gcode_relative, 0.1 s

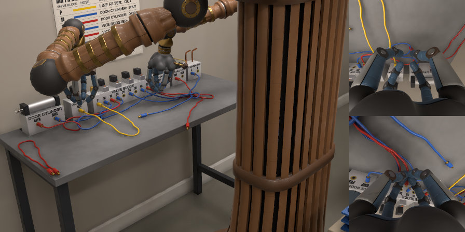R 652 -100 79, 18 9 -98, 30 94 14, 0, tips 0 -6 177, 12 4 179, 2 14 175, -12 -2 174. L 649 306 149, 5 0 -100, -71 70 -3, 33, tips 0 26 179, 26 0 179, 0 -27 179, -27 0 179. Base. Camera -836 1109 766, 69 -60 -40, -67 -74 -4

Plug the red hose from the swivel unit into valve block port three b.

T1 G91 G1 X0.6 Y6.7 Z-1.9 A0.4 B-0.3 C-5.8 S0.0
T2 G91 G1 X0.0 Y0.0 Z0.0 A0.0 B0.0 C0.0 S33.2
